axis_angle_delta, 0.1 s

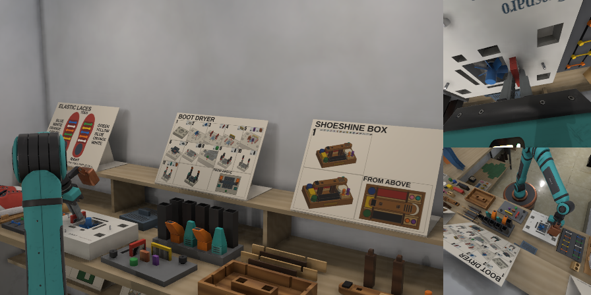R 746 338 867, 40 -14 -91, 33 94 0, 11. Camera -790 -626 1461, 95 25 -19, 26 -97 0

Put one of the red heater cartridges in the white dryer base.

position: 0.0 0.0 -0.4; gripper: 0.0
